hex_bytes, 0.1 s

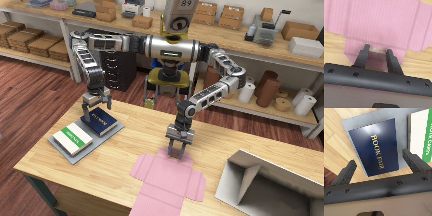R -251 662 661, -4 100 -5, -63 -7 -78, 110. L 108 712 485, -14 91 -40, -94 0 33, 40. Base. Camera 750, 5 68 73, 100 -7 0

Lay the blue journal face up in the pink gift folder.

7F77EC8627DB7FB8000007ED7FF82D800800800DFF800800800
